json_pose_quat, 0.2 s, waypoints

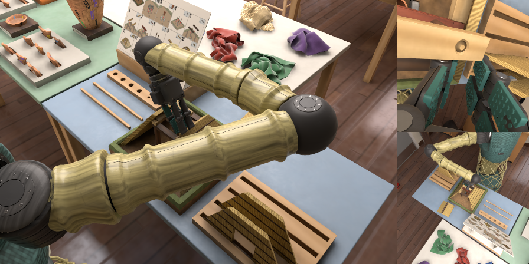R 513 -367 166, -27 -45 -85, -43 -74 52, 21. Base. Camera -172 -583 877, 68 16 -72, 24 -97 0
{"arm": {"position": [0.513, -0.367, 0.166], "rotation": [0.261, 0.929, -0.251, -0.074], "gripper": 0.021}, "base": [0.000, 0.000, 0.000]}

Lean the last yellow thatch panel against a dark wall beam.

{"arm": {"position": [0.511, -0.371, 0.201], "rotation": [0.260, 0.930, -0.250, -0.076], "gripper": 0.030}}
